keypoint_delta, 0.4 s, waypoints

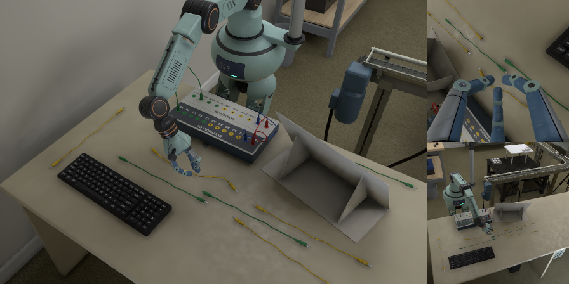R -72 1019 871, 45 86 -25, -74 52 43, 17, tips 0 -16 146, 14 8 147, -14 8 147. Base. Camera 1147, 0 71 70, 100 0 0

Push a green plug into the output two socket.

R484572495508487486512492487t500500501i500500499m500500500 B500500500
